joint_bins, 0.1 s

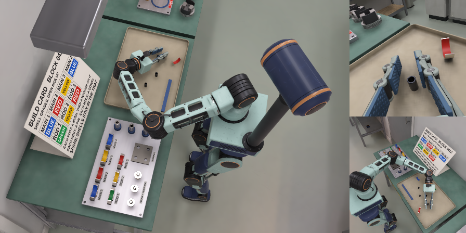R joints -36 109 -78 87 -144 -67 95, 397 -301 36, -53 -77 -36, -83 56 0, 28. Torso joints 430. Base. Camera 256 789 1641, 0 -43 -90, -97 -21 10

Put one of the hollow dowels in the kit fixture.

128 123 126 132 128 128 124 50 128 128 128 128
